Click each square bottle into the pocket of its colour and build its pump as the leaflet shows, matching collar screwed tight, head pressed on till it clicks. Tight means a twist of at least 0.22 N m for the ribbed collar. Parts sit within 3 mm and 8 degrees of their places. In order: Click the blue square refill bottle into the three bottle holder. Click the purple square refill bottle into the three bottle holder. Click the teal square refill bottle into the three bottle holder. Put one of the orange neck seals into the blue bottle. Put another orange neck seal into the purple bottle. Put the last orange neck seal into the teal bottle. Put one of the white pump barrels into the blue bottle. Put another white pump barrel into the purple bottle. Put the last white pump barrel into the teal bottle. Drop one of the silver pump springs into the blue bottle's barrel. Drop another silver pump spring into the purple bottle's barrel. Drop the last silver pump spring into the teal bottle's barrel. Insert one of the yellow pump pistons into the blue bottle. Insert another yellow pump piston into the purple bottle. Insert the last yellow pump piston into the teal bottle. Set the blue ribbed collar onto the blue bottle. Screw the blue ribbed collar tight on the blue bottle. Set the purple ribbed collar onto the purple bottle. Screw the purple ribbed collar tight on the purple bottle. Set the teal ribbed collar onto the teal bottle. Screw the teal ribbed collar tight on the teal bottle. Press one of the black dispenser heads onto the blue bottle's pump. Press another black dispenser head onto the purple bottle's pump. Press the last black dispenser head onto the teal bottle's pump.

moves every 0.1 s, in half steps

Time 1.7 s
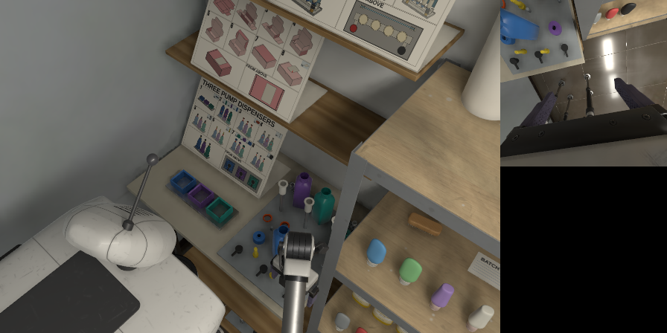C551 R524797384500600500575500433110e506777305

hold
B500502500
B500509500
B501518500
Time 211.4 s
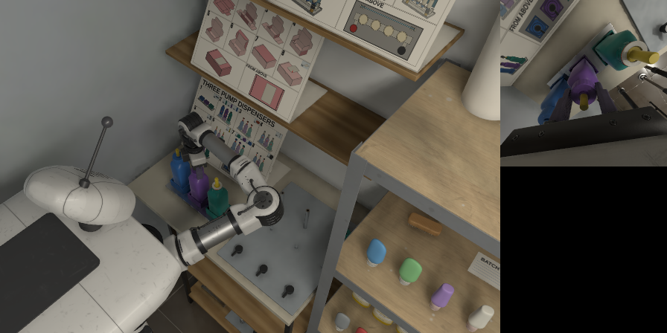C551 R451815500499600500524500403042e506760428

R500500500500608500500
R500500500500608500500
R500500500500608500500e496482496
R500500500500606500500e501498497
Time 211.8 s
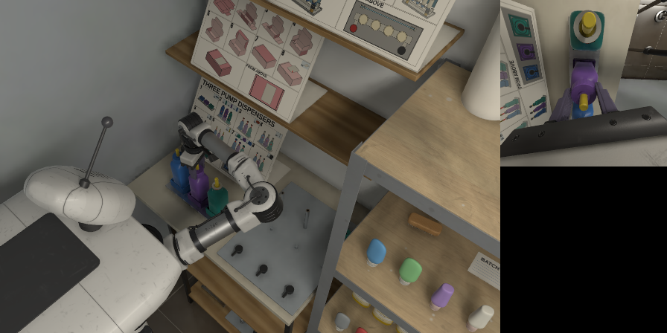C551 R451816500499600500448499415042e505755427

R500500500500606500500
R500502500499608498500e501502502
R500502500501608497500e501504502
R500500500501608497500e498496501
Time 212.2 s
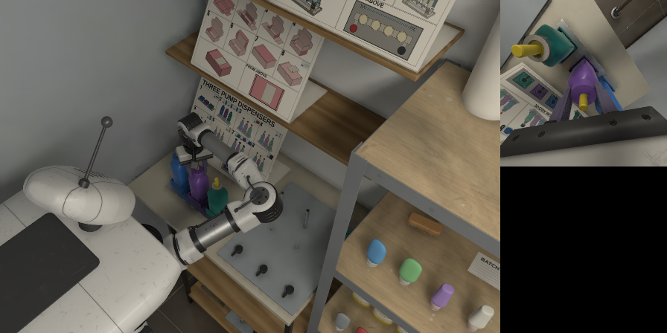C551 R450816499500600500403500476042e505755427

R500500500500608500500e500502500
R500500500500608500500
R500500500499608498500e499498503
R500500500499608498500e502506504
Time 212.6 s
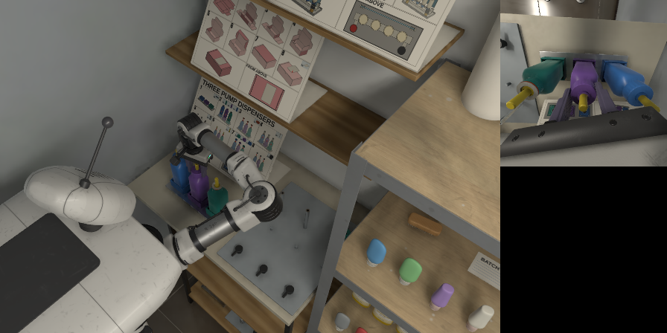C551 R450816499500600500415500552042e505754427

R500502500499606498500
R502500499499606498500e499502503
R502500499500608500500e501504502
R500502500499608498500
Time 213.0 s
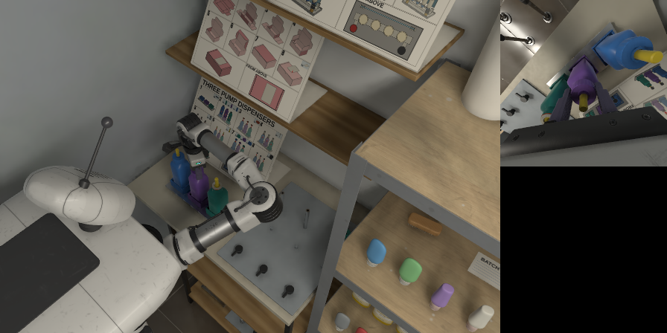C551 R450816500500600500476500597042e505755427

R500500500499608498500
R500500500499608498500e490474498
R500500500500600500514e501504502
R501500502498564501512
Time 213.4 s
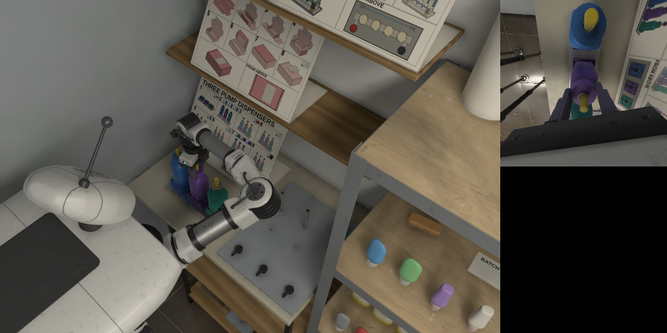C551 R450816500501600500550500586042e503751427

hold
R500500500500504500500
hold
hold
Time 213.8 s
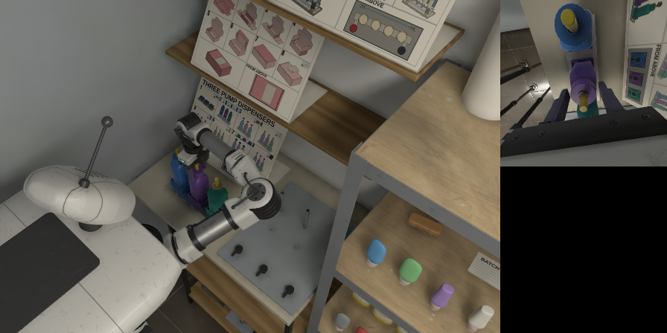C551 R450816500500600499559500580054e504751427

hold
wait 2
R500500500500456500500
R499502498500414500500e510532506
R499502498500394500500
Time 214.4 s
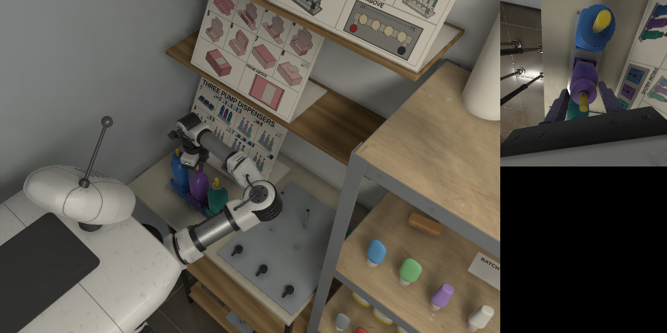C551 R450816499501600499523501597054e505754428

R500502500500392500500
R500500500500392500500
R502500499500394500500
R502500499500394500500e507536505
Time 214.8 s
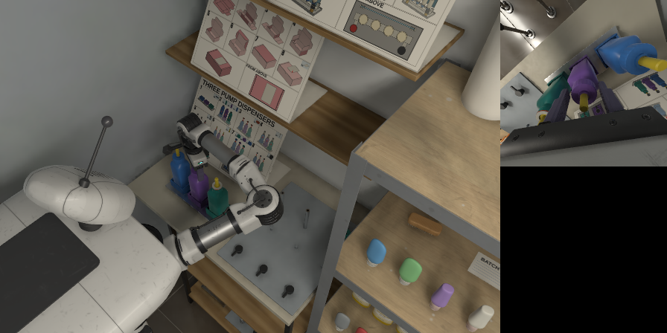C551 R450816499500600500448500585054e506761429

R500500500500392500500
R500500500500392500500
R500500500502394499500
R500500500502394499500
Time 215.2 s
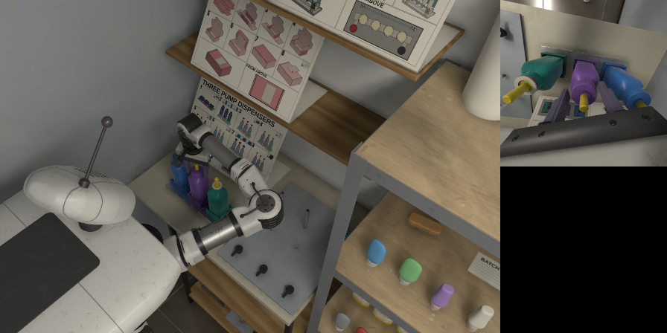C551 R450816499500600501403500523054e507767430

R502500499500392500500
R500500500500392500500
R501500502500392500500
R501500502500392500500e498494501
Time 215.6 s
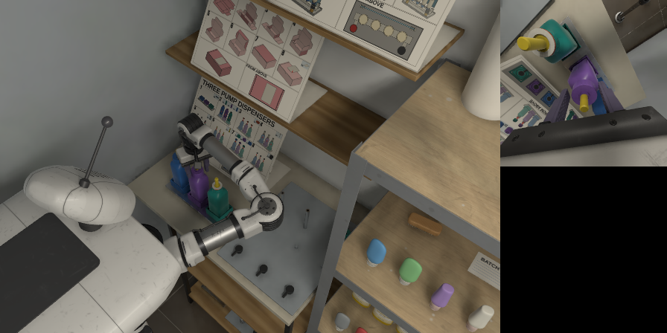C551 R450816500500600500415500447054e508772431

R501500502500394500500
R500500500500394500500
R500502500500392500500e500514504
R500500500500392500500e500486496
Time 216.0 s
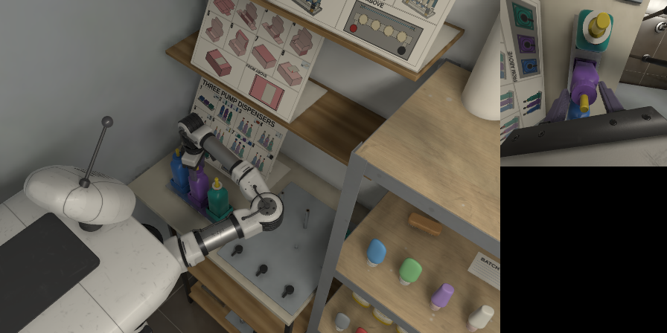C551 R451816500499600500477500403054e508772431

R500500500500392500500
R500500500500394500500
R498502501500394500500e497496504
R500500500500392500500e497482499
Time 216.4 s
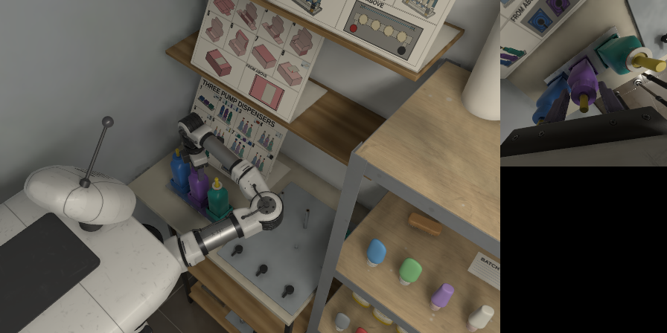C551 R450816500500600499552500415054e508771431

R500498500500392500500
R500500500500392500500
R498502501500400500493e498506505
R500500500500436500500
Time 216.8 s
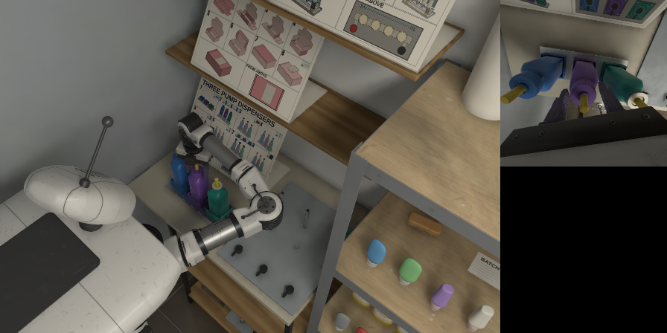C551 R450816500500600499596500472054e507771431

hold
R500500500500496500504
hold
R500500500500500500493
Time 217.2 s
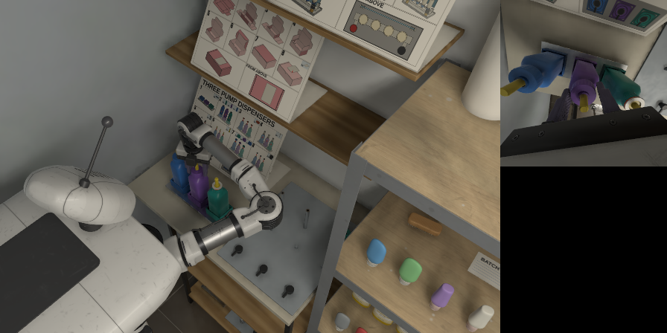C551 R450816500500600499597500477048e507771431

hold
hold
R500500500500502500493
hold
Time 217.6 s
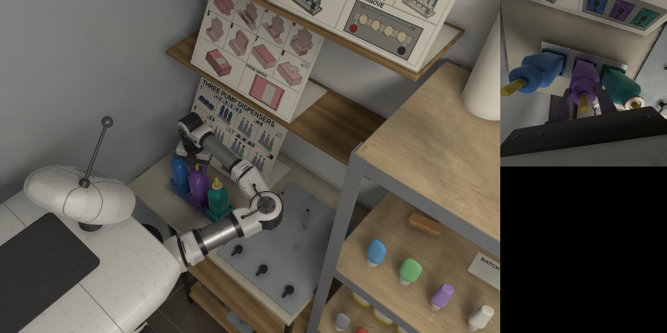C551 R450816500500600499597500476041e507771431

R500500500500508500500
R500500500500542500493
R500502500500582500504
R500502500500604500500
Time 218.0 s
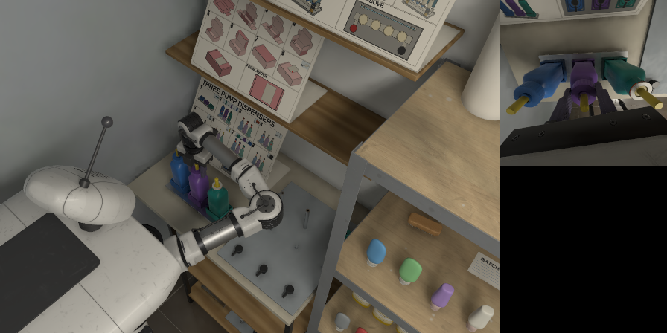C551 R450816500499600499580500440041e507769431

R502502499500608500500
R502502499500606500500
R500502500500606500500
R502502499500608500500
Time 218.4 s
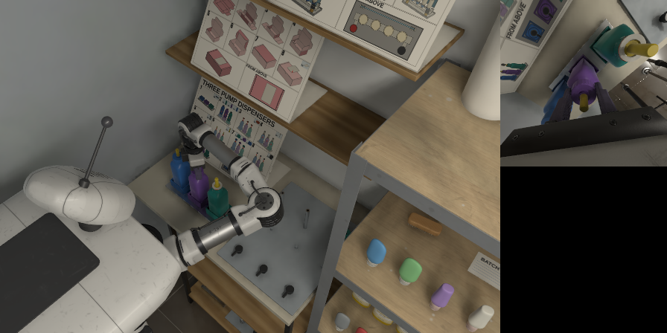C551 R450816500499600500514500401041e507764429

R502500499499608498500
R502500499499608498500
R500502500499608498500
R500502500500608500500
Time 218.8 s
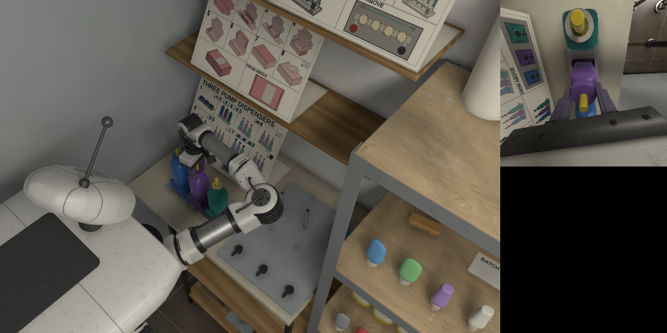C551 R450816500499600500440500420041e506757428

R500500500500606500500e494480496
R500500500500606500500e497494499
R500502500499608498500
R500502500499608498500e501502502
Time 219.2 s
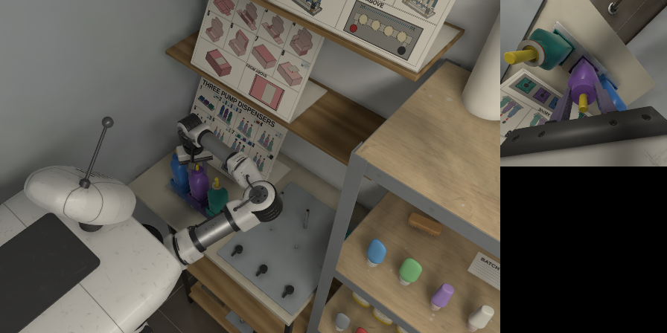C551 R450816500500600500401500486041e505753427

R499500498500608500500e503506501
R500500500500608500500e500498500
R500500500500608500500e501504502
R500500500500606500500
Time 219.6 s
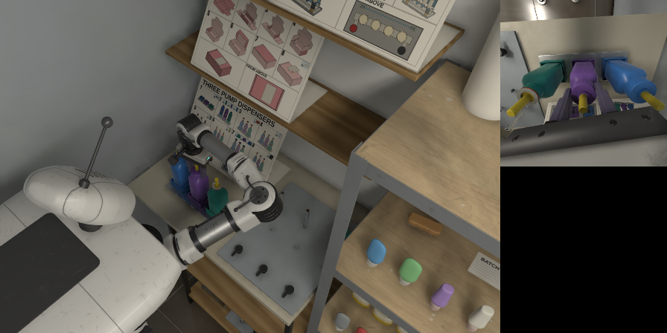C551 R450817499500600500415500552041e505754427

R500500500500606500500e499500503
R500500500500608500500e500506504
R500500500500610500500
R500500500500612500500e498502505
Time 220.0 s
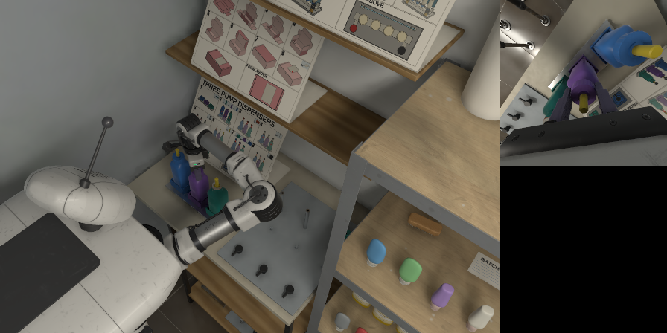C551 R450817500501600500484500599042e505754427

R500500500500612500504e500504504
R500500500498610501500
R500500500498604501500
R500500500500564500500
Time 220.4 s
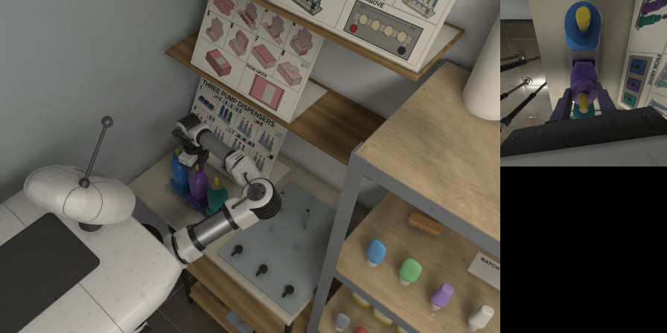C551 R450817500501600499554500584041e504751427

R500500500500518500504
R500504500
R500508500500500500515
R500510500500500500513
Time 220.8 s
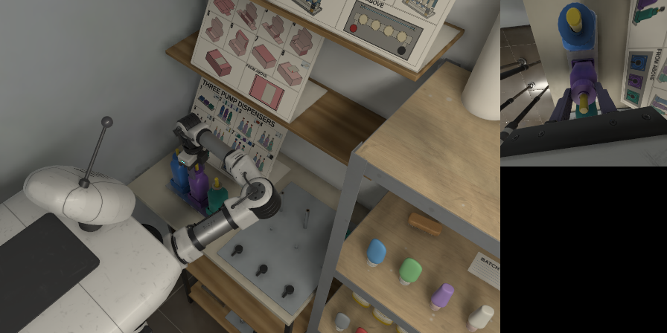C551 R450817500500600499556500583041e503751427

hold
hold
hold
hold
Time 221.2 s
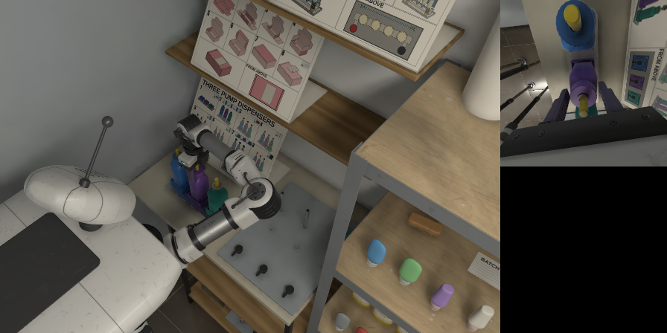C551 R450818500500600499556501583054e503751428

hold
hold
hold
R500478500
R501454497500498500500e496486493
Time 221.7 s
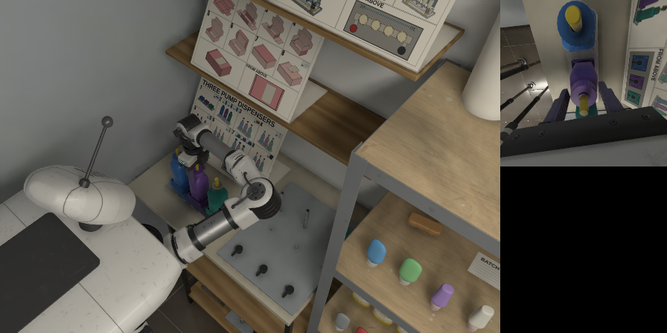C551 R450816500500600499556501583054e503750427

R515436490500490500500e498484483
R530430480498476501500e506488468
R554438466496458502500e518502451
R575456453495444503503
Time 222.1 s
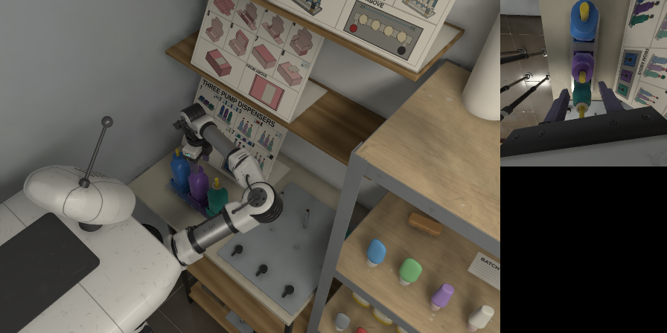C551 R456803496500600498541502591054e505748420

R588480447495436503500
R588498449494434501500
R589514451494434501500
R590524452496434500500e517532436
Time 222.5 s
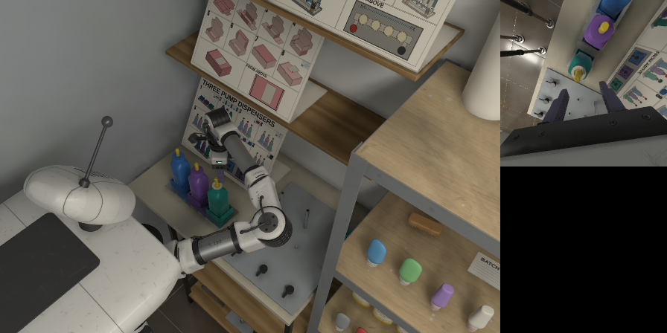C551 R475801485500600494494506600057e511756406

R591534454496432500500e511520432
R592538456496432500500e507520438
R592540460496434500500e503510438
R594544460496434500500e501512444
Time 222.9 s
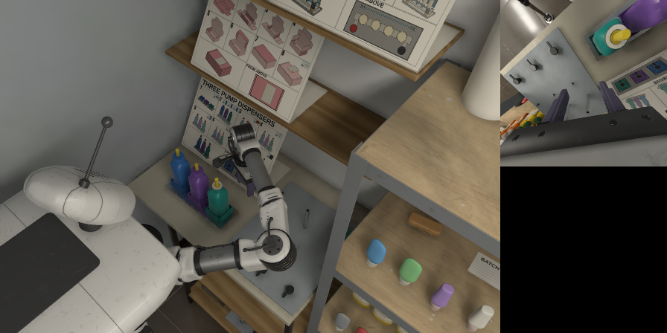C551 R494809476502600492448508585057e512760393

R594544460496434502500
R596544459496434502500
R598544460494434501500e496508462
R599542461490434503500e495496471
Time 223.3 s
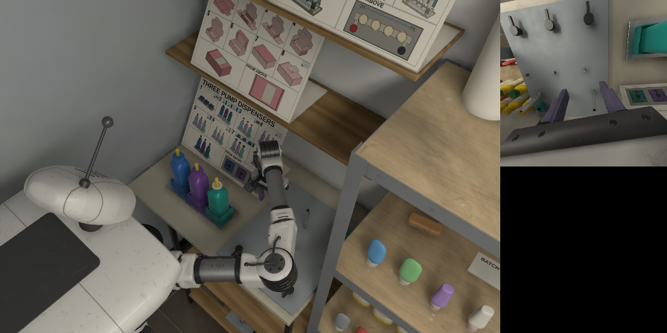C551 R515818467505599490415509551057e513765383

R603538464488436504500
R607538468487442504500
R610532474484448504500
R609526481482456505500
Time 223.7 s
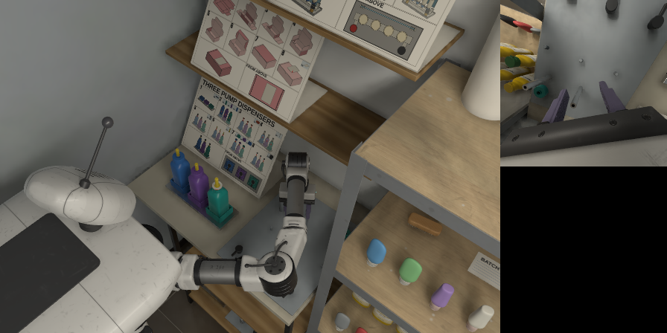C551 R534825461506599484401508515057e513767382

R611522489482468505500
R611524498485480505500
R610530505492494506500
R606536510498504505500
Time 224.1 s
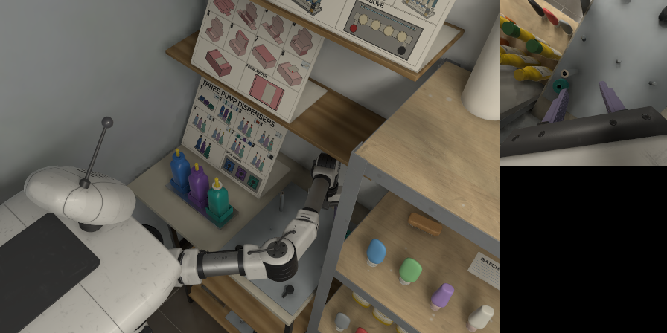C551 R561831459505596474400503494057e515771395

R593552507507510505500
R578562503511512504500
R550560497510510502500
R521546498
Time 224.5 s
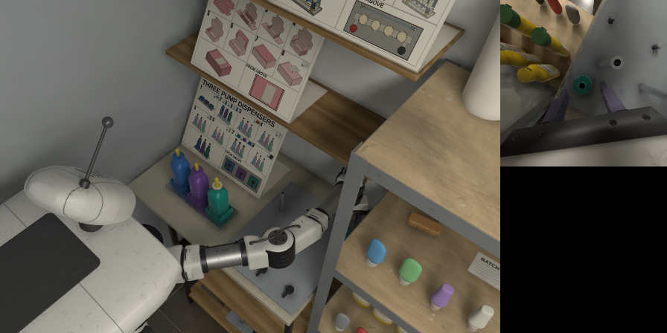C551 R577843459499598478400499501057e515780407

R506524499
R501508502
hold
hold
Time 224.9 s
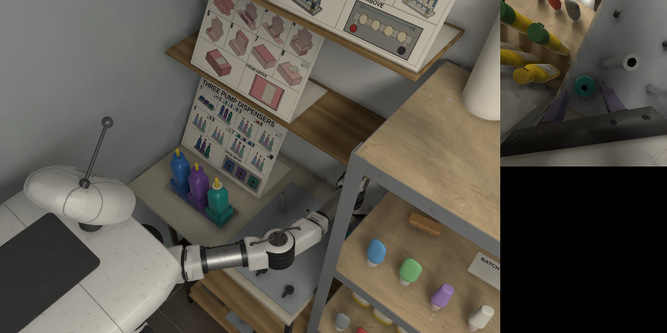C551 R578846459499598479400500502057e515782407

R499510498500502500500
R499522494
R498532492502502499500
R499534494
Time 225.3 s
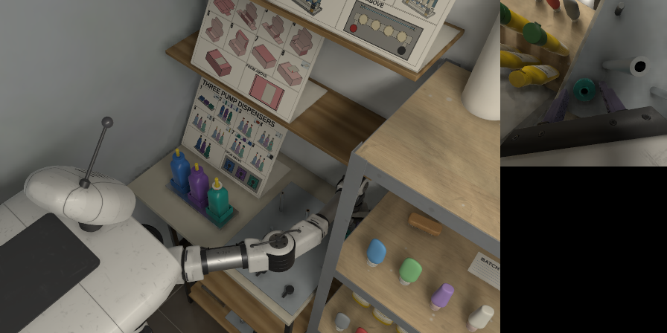C551 R578850458499598479400500503057e515783406

R500526496500500500500
R501516497
R500508500
hold
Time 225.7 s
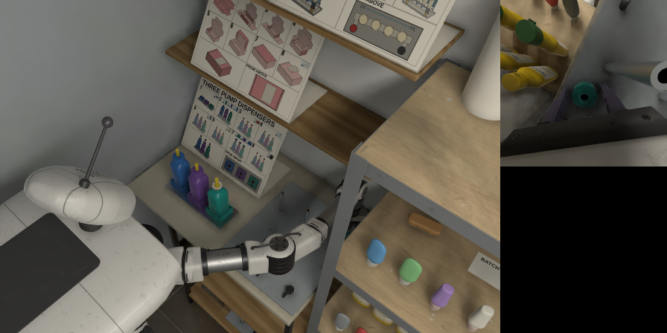C551 R578854457499598479400500503057e515785405

hold
R500500500500500500493
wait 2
R500500500500500500504
R500500500500500500504
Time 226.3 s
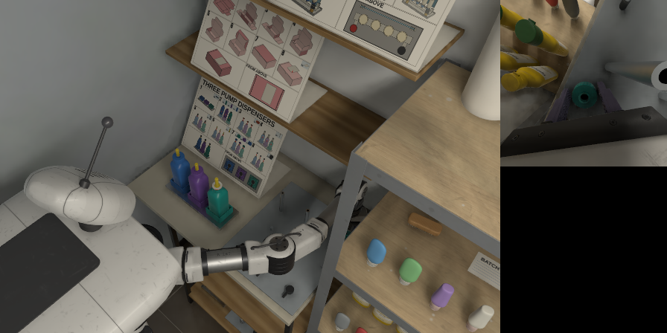C551 R578854457499598479400500503050e515785405

R500500500500500500504
R500500500500500500504
hold
R500500500500500500493
hold
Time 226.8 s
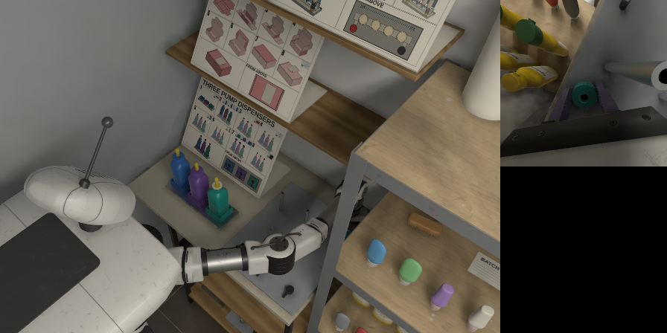C551 R578854457499598479400500503045e515785405

hold
hold
hold
hold
hold
R500500500500500500493
R500500500500500500504
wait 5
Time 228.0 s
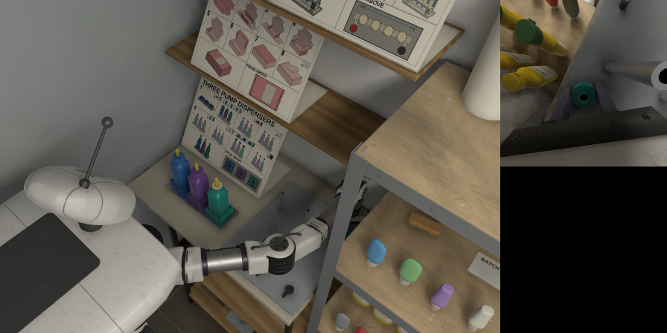C551 R578854457499598479400500503042e515785405

R498480501
R495456503499496498500
R480430510494480496500
R465416515487460497500
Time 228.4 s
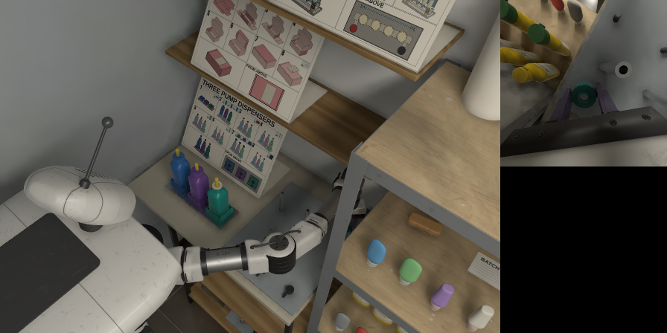C551 R575844459503597477400502493042e515781403

R455422518485446496500
R449436514486442494500
R449448510487440493500
R449452510489438492500
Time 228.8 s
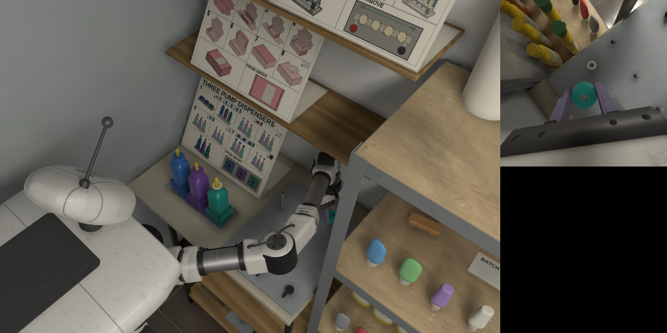C551 R564830461520594472413504451042e514769397

R449456510491438491500
R445460512492438493500e491468455
R441462512495438494500
R437462516497436495500
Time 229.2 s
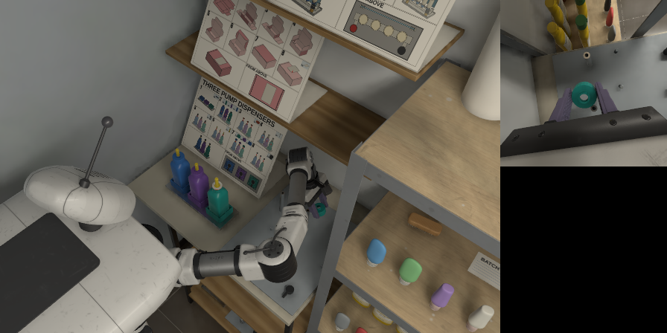C551 R552822464536591481444505417042e512761388

R429462520498436496500
R422462523499438498500
R416462524499438503500
R412460526498438505500
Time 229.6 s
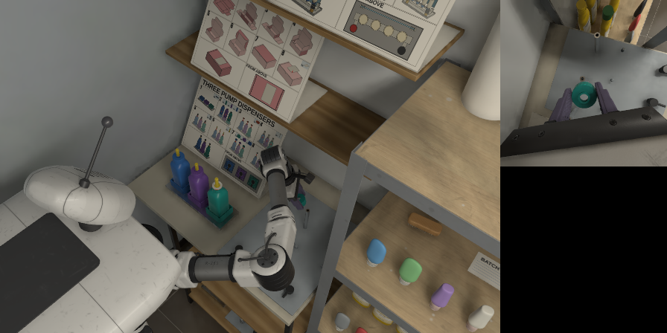C551 R538815468542591497482505402042e510755380

R409460528499440507500
R404460528498440510500
R403460529496438511500
R400460528496438511500
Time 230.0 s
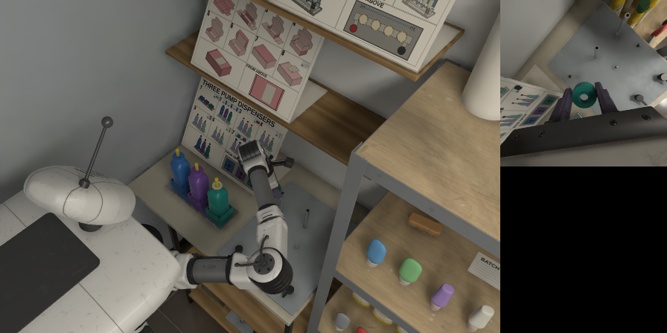C551 R515805475533593514532503405042e508753376

R398462529494440510500
R396464530493440508500
R395464528491440509500
R396466525491438509500
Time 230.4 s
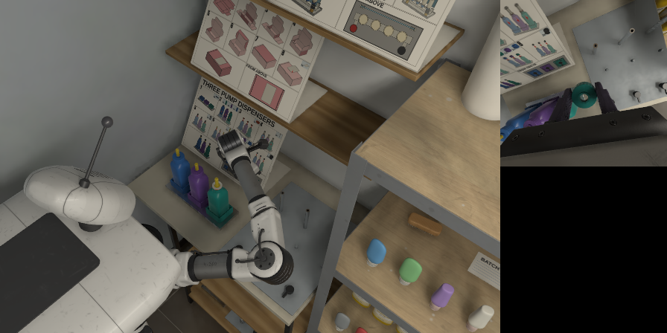C551 R493797480520596521569501428042e509752381

R396472525490438507500
R401482525489440505500
R411502523490446503500
R424520518492456502500
